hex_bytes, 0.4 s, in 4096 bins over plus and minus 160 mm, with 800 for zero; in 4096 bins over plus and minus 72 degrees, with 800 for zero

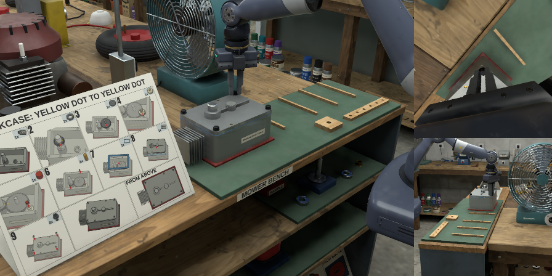R 80 529 1268, 0 100 -1, 98 0 18, 12. Base. Camera 653, 0 48 88, 100 0 0

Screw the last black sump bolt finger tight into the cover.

7FF8008007FD8067FDC13800800800
